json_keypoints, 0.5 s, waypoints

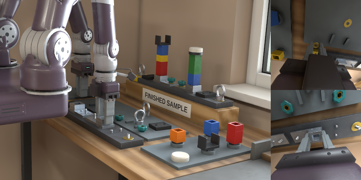R 302 -82 45, 0 0 -100, -1 -100 0, 40. L 393 246 49, 0 0 -100, -2 -100 0, 22. Base. Camera -398 -1258 448, 56 80 -22, 83 -56 4
{"right": {"points": [301.8, -81.5, 164.6, 302.4, -51.9, 44.5, 301.6, -111.7, 44.7]}, "left": {"points": [392.6, 245.9, 169.5, 392.2, 225.4, 49.4, 392.9, 267.0, 49.5]}, "base": [0.0, 0.0, 0.000]}

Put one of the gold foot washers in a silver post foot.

{"right": {"points": [302.1, -81.6, 163.9, 302.6, -46.4, 43.8, 301.7, -117.5, 44.1]}, "left": {"points": [387.2, 229.3, 184.3, 385.8, 212.7, 64.2, 387.9, 246.3, 64.3]}, "base": [0.0, 0.1, 0.000]}
